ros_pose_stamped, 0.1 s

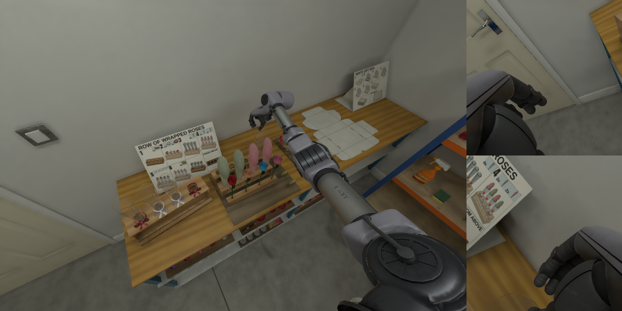R 581 -653 300, -3 0 -100, 100 0 -3, 22, tips 15 28 124, 22 65 125, 5 66 125, -11 40 66, -27 37 59. L 476 359 253, 0 0 -100, -100 0 0, 96, tips 15 12 123, 26 -105 124, 5 -106 125, -16 -106 122, -40 -102 103. Base. Head -48 52. Camera 210 -56 944, 41 -46 -79, -74 -67 0
right_pose: {position: {x: 0.5812, y: -0.6528, z: 0.3000}, orientation: {x: -0.706, y: -0.708, z: 0.011, w: 0.009}}
right_gripper: {position: 0.0225}
right_thumb: {thumb_x: 0.0150, thumb_y: 0.0280, thumb_z: 0.1240}
right_index: {index_x: 0.0221, index_y: 0.0655, index_z: 0.1251}
right_middle: {middle_x: 0.0050, middle_y: 0.0656, middle_z: 0.1253}
right_ring: {ring_x: -0.0113, ring_y: 0.0402, ring_z: 0.0657}
right_little: {little_x: -0.0270, little_y: 0.0374, little_z: 0.0594}
left_pose: {position: {x: 0.4758, y: 0.3590, z: 0.2532}, orientation: {x: -0.707, y: 0.707, z: 0.000, w: 0.000}}
left_gripper: {position: 0.0960}
left_thumb: {thumb_x: 0.0150, thumb_y: 0.0120, thumb_z: 0.1231}
left_index: {index_x: 0.0259, index_y: -0.1054, index_z: 0.1244}
left_middle: {middle_x: 0.0050, middle_y: -0.1062, middle_z: 0.1253}
left_ring: {ring_x: -0.0161, ring_y: -0.1063, ring_z: 0.1217}
left_little: {little_x: -0.0397, little_y: -0.1020, little_z: 0.1032}
base: {forward: 0.0000, left: 0.0000, turn_left: 0.000}
head: {pan: -0.839, tilt: 0.908}

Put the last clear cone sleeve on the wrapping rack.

right_pose: {position: {x: 0.5810, y: -0.6531, z: 0.2854}, orientation: {x: -0.706, y: -0.708, z: 0.013, w: 0.007}}
right_gripper: {position: 0.0226}
right_thumb: {thumb_x: 0.0151, thumb_y: 0.0272, thumb_z: 0.1240}
right_index: {index_x: 0.0223, index_y: 0.0655, index_z: 0.1251}
right_ring: {ring_x: -0.0115, ring_y: 0.0399, ring_z: 0.0650}
right_little: {little_x: -0.0273, little_y: 0.0377, little_z: 0.0589}
left_pose: {position: {x: 0.4757, y: 0.3588, z: 0.2532}, orientation: {x: -0.707, y: 0.707, z: 0.000, w: 0.000}}
base: {forward: 0.0000, left: 0.0001, turn_left: 0.000}
